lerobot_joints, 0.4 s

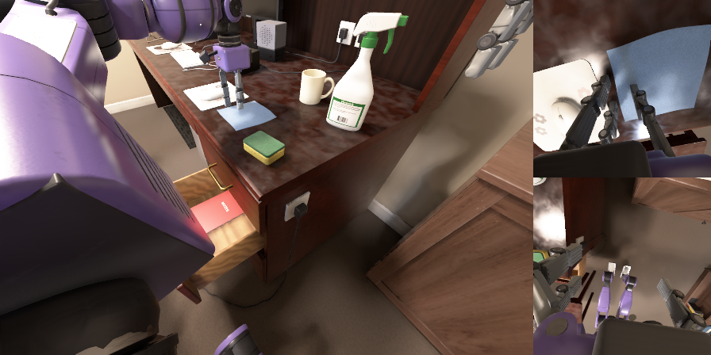R joints 158 47 -78 82 -63 105 -107, 586 59 1013, 0 0 -100, 0 -100 0, 128. L joints -41 104 75 67 106 -88 -18, 504 663 791, 0 -2 -100, -4 -100 2, 32. Torso joints 179. Camera 221 65 1096, 39 57 -73, 83 -56 0
{"right_j1.pos": 157.6, "right_j2.pos": 46.6, "right_j3.pos": -78.2, "right_j4.pos": 81.8, "right_j5.pos": -63.1, "right_j6.pos": 104.8, "right_j7.pos": -106.7, "right_grip.pos": 100, "left_j1.pos": -41.2, "left_j2.pos": 103.5, "left_j3.pos": 74.6, "left_j4.pos": 67.3, "left_j5.pos": 105.7, "left_j6.pos": -87.9, "left_j7.pos": -18.5, "left_grip.pos": 25, "t1.pos": 179.1}

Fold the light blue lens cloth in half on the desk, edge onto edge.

{"right_j1.pos": 157.6, "right_j2.pos": 46.6, "right_j3.pos": -78.2, "right_j4.pos": 81.7, "right_j5.pos": -63.1, "right_j6.pos": 104.8, "right_j7.pos": -106.7, "right_grip.pos": 100, "left_j1.pos": -41.5, "left_j2.pos": 103.5, "left_j3.pos": 74.0, "left_j4.pos": 67.5, "left_j5.pos": 106.0, "left_j6.pos": -87.0, "left_j7.pos": -18.5, "left_grip.pos": 1, "t1.pos": 178.9}
